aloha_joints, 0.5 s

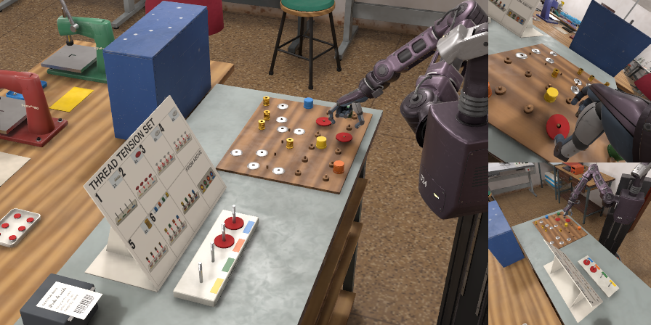R joints 56 146 -104 125 132 -10 -21, 132 -489 63, 12 17 -98, 83 -56 1, 39, tips 13 4 97, 13 75 97, 6 36 62, -8 34 55, -18 32 49. Torso joints 609. Base. Camera 834 1130 1127, -19 -80 -57, -97 25 -2
[0.969, 2.550, -1.815, 2.181, 2.300, -0.173, -0.375, 0.48, 0.013, 0.004, 0.097, 0.013, 0.075, 0.097, 0.006, 0.036, 0.062, -0.008, 0.034, 0.055, -0.018, 0.032, 0.049, 0.609, 0.000, 0.000, 0.000]

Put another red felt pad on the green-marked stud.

[1.006, 2.464, -1.930, 2.153, 2.255, -0.075, -0.384, 0.48, 0.013, 0.004, 0.097, 0.013, 0.075, 0.097, 0.006, 0.036, 0.062, -0.008, 0.034, 0.055, -0.018, 0.033, 0.049, 0.609, 0.000, 0.000, 0.000]
